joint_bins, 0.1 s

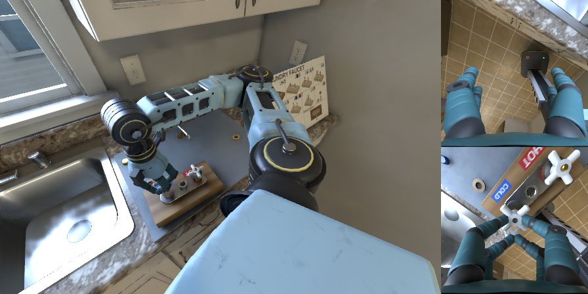R joints 84 67 -80 135 -88 95 51, 347 -208 150, 0 0 -100, -96 -28 0, 16, tips 19 -15 131, 19 17 131, -19 6 128, -19 -6 127. L joints 4 120 21 117 -52 97 -56, 350 321 329, 0 0 -100, 0 -100 0, 112, tips 19 66 131, 19 -66 131, -19 -66 131, -19 66 131. Torso joints 778. Base. Head -63 47. Camera 89 -71 564, 31 -61 -73, -89 -45 0

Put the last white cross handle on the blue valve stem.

127 128 127 128 127 127 128 3 128 128 128 128 128 128 128 128 128 128 128 128 128 128 128 128 128 128 128 255 128 128 128 128 128 128 128 128 128 128 128 128 128 128 128 128 128 128
